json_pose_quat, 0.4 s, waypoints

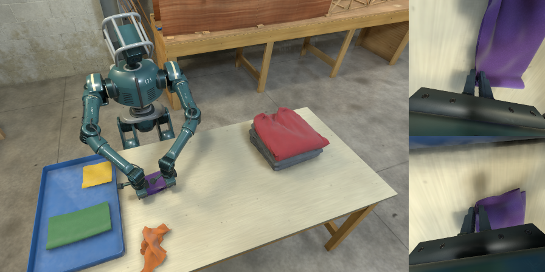R 553 -109 816, -15 -1 -99, -98 -11 15, 10. L 536 36 818, -14 -3 -99, -98 -12 15, 9. Base. Camera 1324 -34 1938, -67 24 -70, 33 94 0
{"right": {"position": [0.553, -0.109, 0.816], "rotation": [0.055, 0.744, -0.664, -0.053], "gripper": 0.010}, "left": {"position": [0.536, 0.036, 0.818], "rotation": [0.058, 0.746, -0.662, -0.044], "gripper": 0.009}, "base": [0.000, 0.000, 0.000]}

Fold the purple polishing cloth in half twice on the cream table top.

{"right": {"position": [0.553, -0.109, 0.815], "rotation": [0.056, 0.744, -0.664, -0.052], "gripper": 0.005}, "left": {"position": [0.536, 0.036, 0.817], "rotation": [0.057, 0.745, -0.663, -0.044], "gripper": 0.004}}
